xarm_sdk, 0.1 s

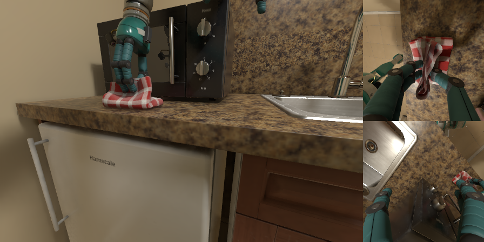R 481 -300 1149, 0 0 -100, 0 100 0, 126, tips 0 -75 146, 12 74 147, -12 74 147. L 553 -62 961, -17 17 -97, 69 -68 -24, 3, tips 0 13 147, 12 -7 148, -12 -6 148. Camera 183 -37 969, 89 -38 -26, -39 -92 0
right.set_servo_cartesian([480.6, -299.8, 1148.9, 180.0, 0.0, -180.0])
right.set_gripper_position(850)
right.move_thumb(0.0, -74.9, 145.6)
right.move_index(11.5, 73.6, 146.7)
right.move_middle(-11.5, 73.6, 146.7)
left.set_servo_cartesian([553.4, -62.3, 961.2, -166.2, -0.1, 45.6])
left.set_gripper_position(20)
left.move_thumb(0.0, 13.3, 147.2)
left.move_index(11.5, -6.9, 148.2)
left.move_middle(-11.5, -6.4, 147.6)

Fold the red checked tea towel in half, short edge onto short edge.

right.set_servo_cartesian([480.4, -299.5, 1148.9, 180.0, 0.0, -179.9])
left.set_servo_cartesian([543.7, -52.8, 979.1, -168.5, 0.1, 45.7])
left.set_gripper_position(0)
left.move_thumb(0.0, -0.1, 141.5)
left.move_index(11.5, 3.6, 143.8)
left.move_middle(-11.5, 2.4, 144.0)
